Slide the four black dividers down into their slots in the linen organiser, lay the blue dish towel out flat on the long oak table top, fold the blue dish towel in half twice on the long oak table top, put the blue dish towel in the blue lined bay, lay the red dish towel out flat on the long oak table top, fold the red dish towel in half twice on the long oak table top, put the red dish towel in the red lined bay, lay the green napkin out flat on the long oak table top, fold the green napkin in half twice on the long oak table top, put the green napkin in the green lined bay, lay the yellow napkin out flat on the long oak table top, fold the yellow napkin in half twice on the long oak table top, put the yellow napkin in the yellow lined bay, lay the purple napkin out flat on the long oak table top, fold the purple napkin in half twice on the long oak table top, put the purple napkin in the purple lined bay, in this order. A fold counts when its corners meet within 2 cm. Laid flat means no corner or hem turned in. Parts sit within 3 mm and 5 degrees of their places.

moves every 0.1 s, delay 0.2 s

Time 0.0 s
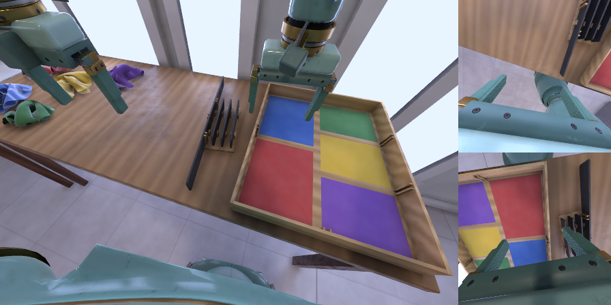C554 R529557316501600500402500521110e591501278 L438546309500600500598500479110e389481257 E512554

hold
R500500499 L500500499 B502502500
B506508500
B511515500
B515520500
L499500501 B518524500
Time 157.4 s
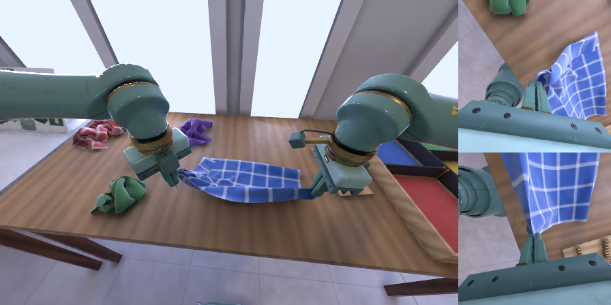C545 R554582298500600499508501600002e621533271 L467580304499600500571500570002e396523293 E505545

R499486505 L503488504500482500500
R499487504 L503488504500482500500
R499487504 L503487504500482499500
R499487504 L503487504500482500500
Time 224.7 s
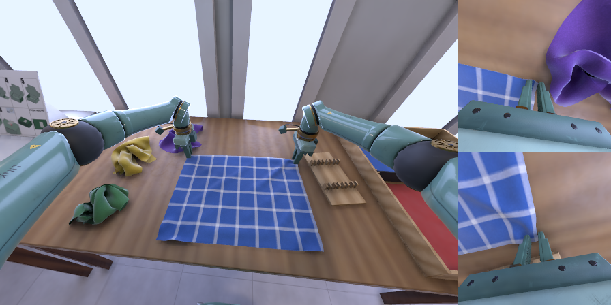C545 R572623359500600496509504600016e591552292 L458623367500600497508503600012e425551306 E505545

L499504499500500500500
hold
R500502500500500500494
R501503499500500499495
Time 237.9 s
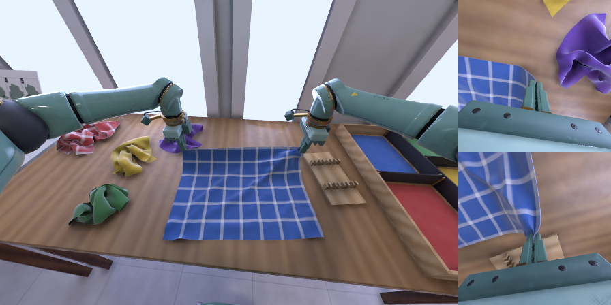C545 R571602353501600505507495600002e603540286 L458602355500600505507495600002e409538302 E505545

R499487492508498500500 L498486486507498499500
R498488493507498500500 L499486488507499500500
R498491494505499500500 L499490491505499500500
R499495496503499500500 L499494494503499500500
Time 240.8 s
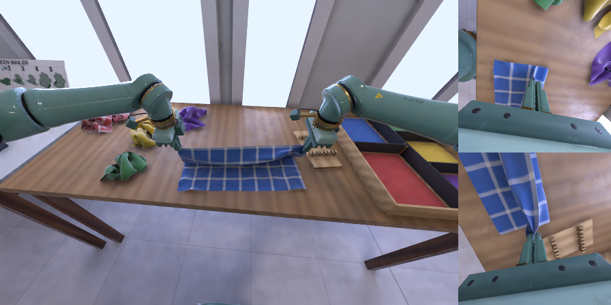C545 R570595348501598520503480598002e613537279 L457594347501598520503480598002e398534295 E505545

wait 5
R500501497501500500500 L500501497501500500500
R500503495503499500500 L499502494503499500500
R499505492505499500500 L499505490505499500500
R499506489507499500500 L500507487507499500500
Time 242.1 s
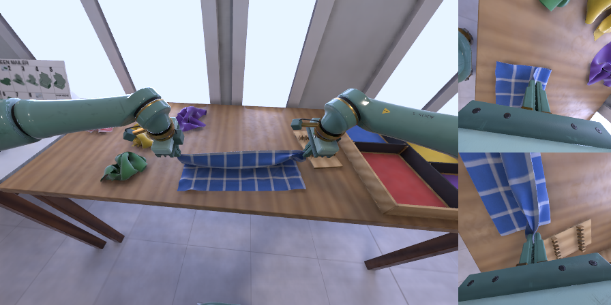C545 R569599344500595530501470595002e619540274 L457597342500595530501470595002e393537292 E505545

R499511488507499500500 L501513485506499500500
R499513487505500500500 L500514486505500500500
R499515487504500500500 L500516487504500500500
R500516488503500500500 L500516488503500500500
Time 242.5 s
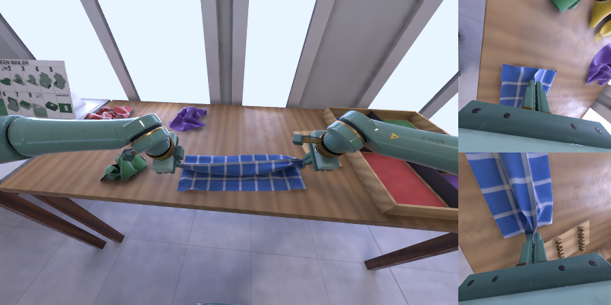C545 R569603339499591541498459591002e623543269 L458602335500591541499459591002e390540290 E505545

R500516488503500500500 L500517488503500500500
R500516489503500500500 L500517488504500500500
R501515490503500500500 L500516488504500500500e500506500
R501514490503500500500 L501514488503500500500e505490506
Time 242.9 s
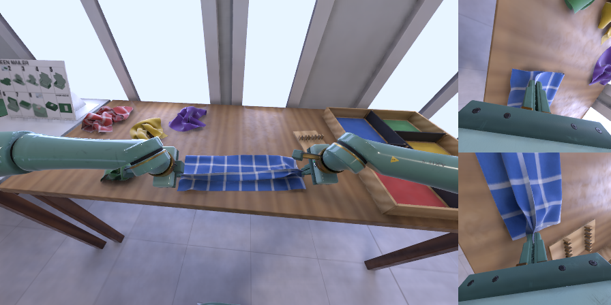C545 R569610333500589545499455589002e626547265 L458610330500589545499455589002e389544289 E505545

R500511492503500500500 L501511491502500500500e510478509
R500506495 L499507494501500500500e510478508
Le506487505
hold
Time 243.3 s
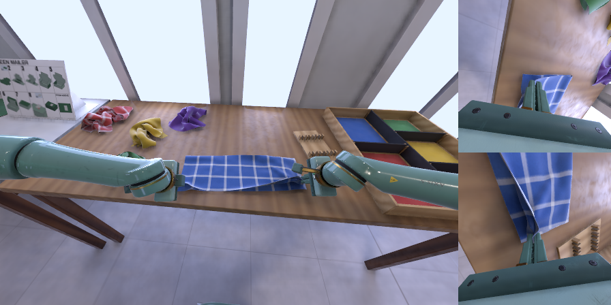C545 R569617330500587549499451587002e627551262 L458616325500587550499450587002e391541291 E505545

R500499500
hold
hold
L500500500
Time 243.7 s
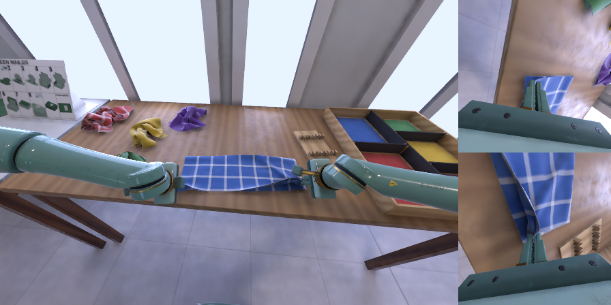C545 R569617329500587549499451587002e627551262 L458617325500587550499450587002e393538292 E505545

hold
hold
R500497502 L500496501
R499493506499500500500 L500492504499500500500
R499488511498500500500 L500487508498500500500
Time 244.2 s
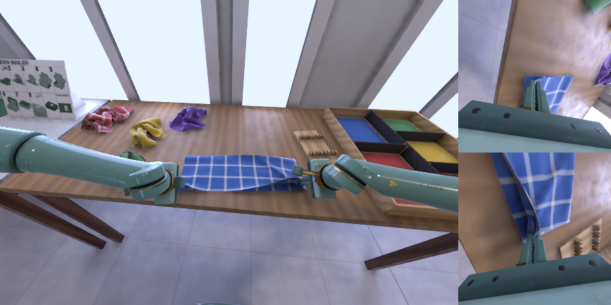C545 R569617329500587549499451587002e627551262 L458617325500587550499450587002e393538292 E505545

R499484515498500500500 L499484512497500500500
R499481517497500500500 L500481514497500500500
R500480518497500500500 L500479514497500500500
R500481519497500500500 L501479514497500500500
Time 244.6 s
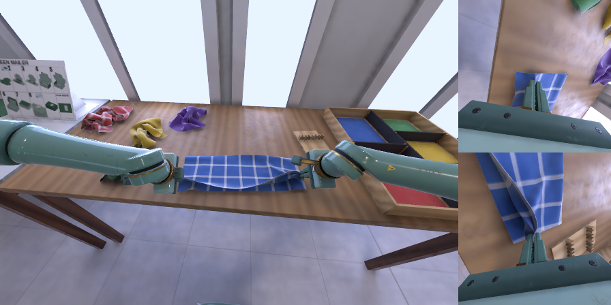C545 R568612334500588547499453588002e626549265 L458611329500589546499454589002e392535291 E505545

R500483520497500500500 L500481515497500500500
R499484522496500500500 L500484517496500500500
R499486523495500499500 L499486519495500500500
R499488523495500499500 L499487519495500500500
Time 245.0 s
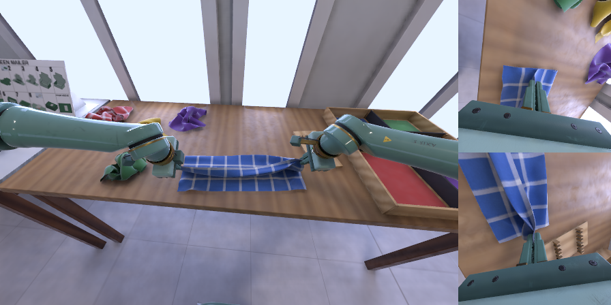C545 R568604343499591542499458591002e622545270 L458603336500591542499458591002e393530291 E505545

R500490524495500500500 L500488519495500500500
R500490525495500500500 L500488520495500500500
R500491524495500500500 L500489520495500500500
R500491522495500500500 L499491519495500500500
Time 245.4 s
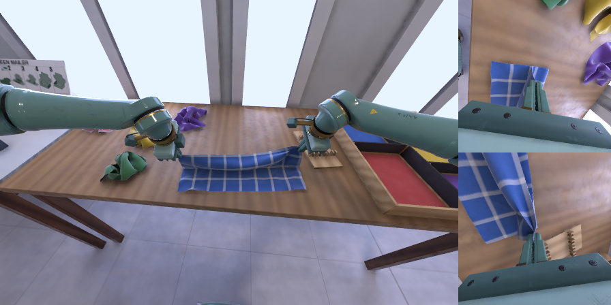C545 R568599354500594534498466594002e615541278 L458597344500594534499466594002e395527293 E505545

R500490521496500500500 L499492517496500500500
R500493515497500500500 L500493513497500500500
R499496508 L500495508498500500500
R500497503 L500497503
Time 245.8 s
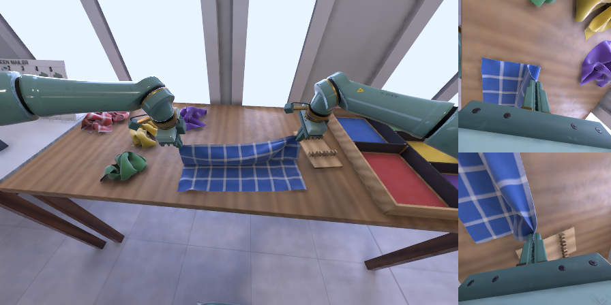C545 R568595363499596527498473596002e606539285 L457594352500596527499473596002e400525295 E505545

R500498501500500499500 L500499500
hold
hold
hold
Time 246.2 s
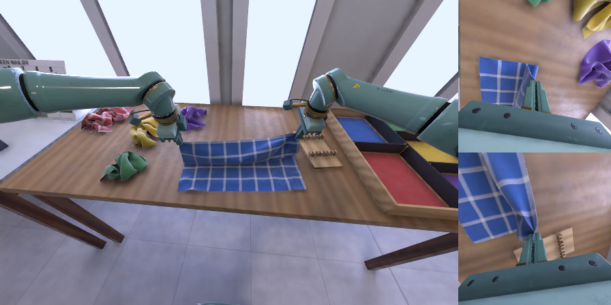C545 R568595365500597526498474597002e603538287 L458593354500596526499474596002e401525296 E505545

L500499499499499500500
R500499499
R501499499
R501499499499500500500
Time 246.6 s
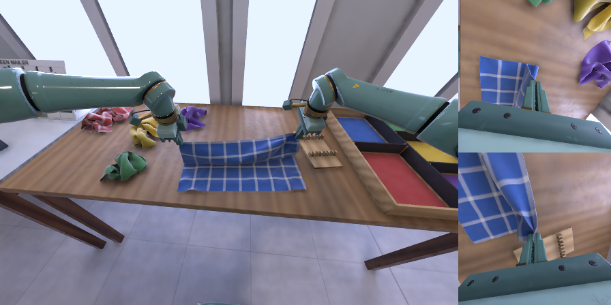C545 R568595365500597526498474597002e603538287 L458593354500597526498474597002e402525297 E505545

R500499499
hold
hold
hold
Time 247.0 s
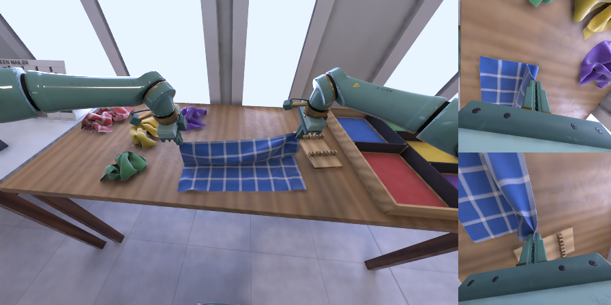C545 R568595365500597525498475597002e603538287 L458593354500597526498474597002e402525297 E505545

R500501497501500500500 L500501497501500500500
R500503493502500501500 L500502493
R500505488504500501500 L499505488503500500500
R500506484506500500500 L499506483504500500500
R500507481506500500500 L500507481504500500500
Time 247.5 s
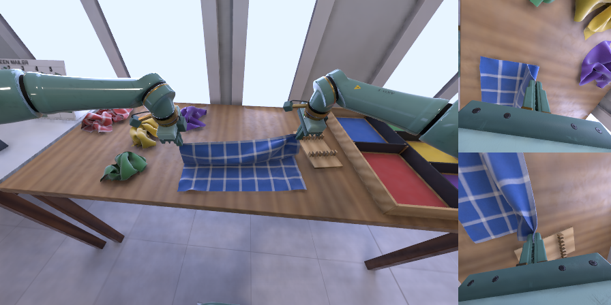C545 R568595364500596527498473596002e604538286 L458593353500596527499473596002e401525296 E505545

R501507480506500500500 L501507480504500500500
R501507480506500500500 L501508479504500500500
R501508480506500500500 L499508479504500500500e492501494
R500509481507500500500 L499510481504500500500e493501495
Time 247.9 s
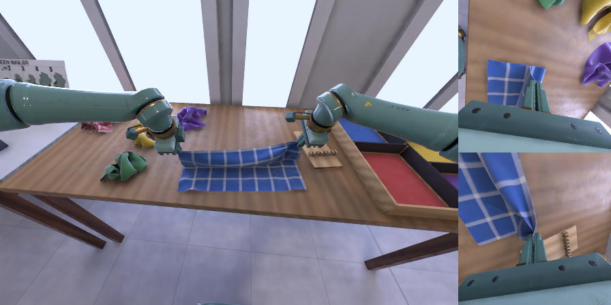C545 R568598356500593536499464593002e613541279 L458597345500594533499467594002e396526293 E505545

R500509482507500500500 L500510483505500500500
R500512482506500500500 L500513483504500500500
R500513484506500501500 L500514485504500500500
R500516486506500501500 L500515486504500500500
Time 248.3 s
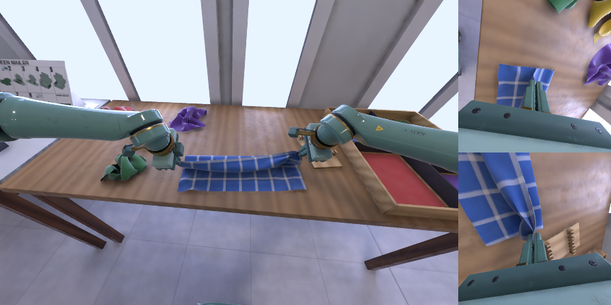C545 R568603348500589545499455589002e620544273 L457601337500592539499461592002e393528291 E505545

R500517488506500500500 L500517487503500500500
R500518488506500500500 L499518488503500500500
R500518488505499500500 L499518488504500500500
R500516488505499500500 L500517488504500500500
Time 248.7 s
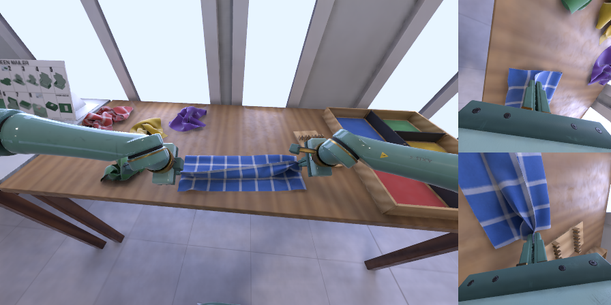C545 R569609342500585553499447585002e624549267 L457608331500590544499456590002e392532291 E505545

R499514489505500500500e503500496 L501517489503500500500
R497510493504500500500e498481507 L501512492502500500500e504505503
R499504496502500500500e495468513 L500507494e504500503
R502501497e496476509 L500503497501500500500e502499502
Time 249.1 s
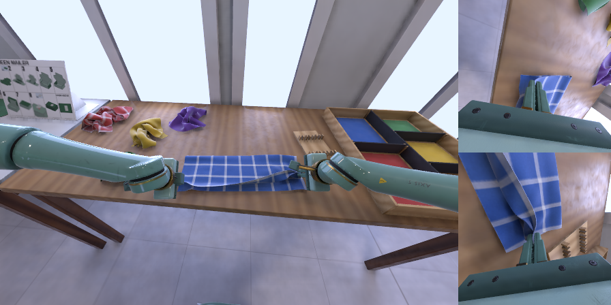C545 R568617337499581559499441581002e625552264 L457616326500587549499451587002e393537292 E505545

R503500498e499491503
hold
hold
hold
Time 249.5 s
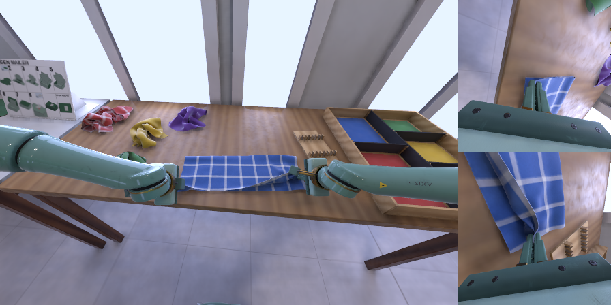C545 R569618336499579561499439579002e624543267 L458618325500587550499450587002e394537293 E505545

hold
hold
R499500500
hold
hold
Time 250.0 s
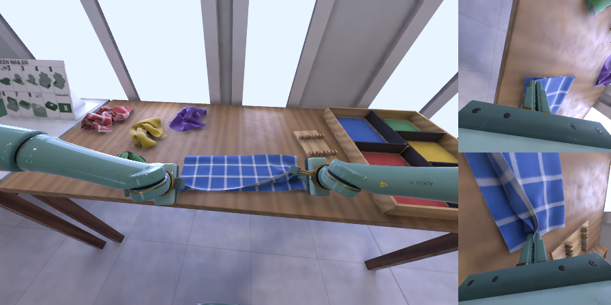C545 R569618336499580561499439580002e624542267 L458618325500587550499450587002e394537292 E505545

hold
L500500500
R500500499499500500500 L500502500
R500501498498500500500 L500503500499500500500
R500501498497500500500 L500504500
R500501498497500500500 L500503499
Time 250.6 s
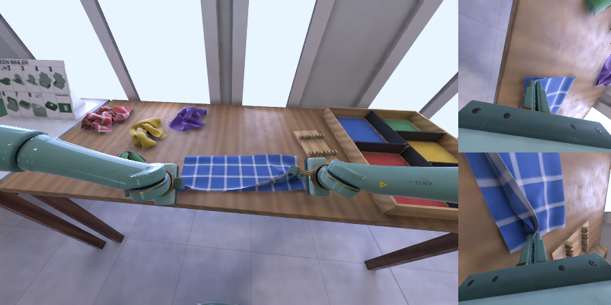C545 R568618336499580560499440580002e624542268 L458618325500587550499450587002e394537293 E505545

R500501498 L500502499
hold
hold
hold
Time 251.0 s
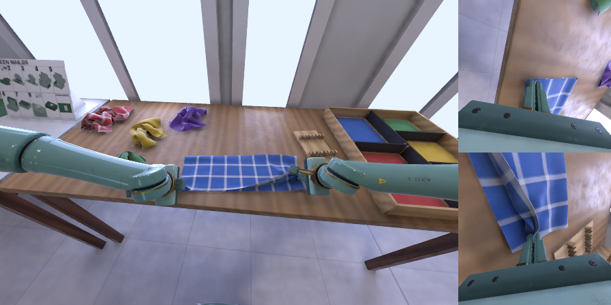C545 R568619335499582557499443582002e624542268 L458620325500587549499451587002e394538293 E505545

R500499500499500500515 L500500500499500500514
R500499500500500500514 L500500500499500500511
hold
R500500499500500500500
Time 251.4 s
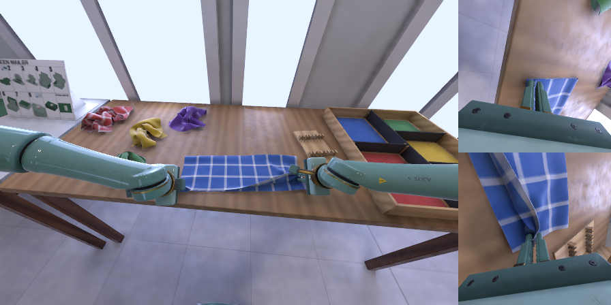C545 R568619335499583556499444583016e624542268 L458620325500588548498452588016e394538293 E505545

L500499499
hold
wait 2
R500499498
R500499496499500500500 L500500499
